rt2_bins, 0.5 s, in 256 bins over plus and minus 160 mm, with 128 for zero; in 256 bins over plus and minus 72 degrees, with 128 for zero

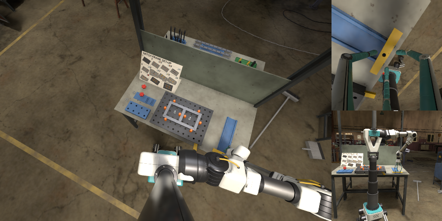R 127 -478 865, 0 0 -100, -95 33 0, 64, tips 0 -39 200, 33 20 200, -33 19 199. Base. Camera 25 -7 2040, 36 4 -93, 11 -99 -1

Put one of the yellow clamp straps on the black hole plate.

0 128 128 119 128 128 128 164 128 129 128 128 127 128 128 128 128 128 128 128
